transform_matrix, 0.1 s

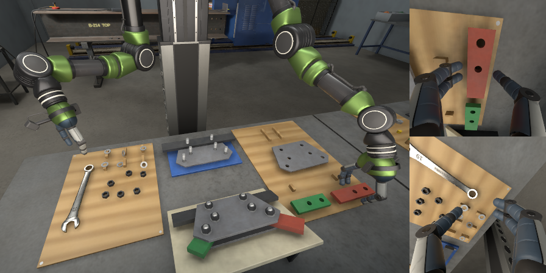R 354 -450 107, 0 0 -100, -82 -58 0, 55, tips 0 -37 146, 12 35 146, -12 35 146. L 700 375 37, 0 0 -100, 100 -1 0, 55, tips 0 37 146, 12 -35 147, -12 -35 147. Base. Camera 910 -203 537, -74 24 -63, 28 96 4
right matrix: 0.575 -0.818 -0.001 0.354 -0.818 -0.575 -0.004 -0.450 0.003 0.003 -1.000 0.107; gripper: 0.055; thumb: 0.000 -0.037 0.146; index: 0.012 0.035 0.146; middle: -0.012 0.035 0.146
left matrix: 0.011 1.000 0.000 0.700 1.000 -0.011 0.003 0.375 0.003 0.000 -1.000 0.037; gripper: 0.055; thumb: 0.000 0.037 0.146; index: 0.012 -0.035 0.147; middle: -0.012 -0.035 0.147
base: 0.000 0.000 0.000

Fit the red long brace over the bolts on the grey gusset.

right matrix: 0.575 -0.818 -0.001 0.354 -0.818 -0.575 -0.003 -0.451 0.002 0.003 -1.000 0.107; thumb: 0.000 -0.036 0.146; index: 0.012 0.035 0.147; middle: -0.012 0.035 0.147
left matrix: 0.011 1.000 0.002 0.700 1.000 -0.011 0.005 0.376 0.005 0.002 -1.000 0.027
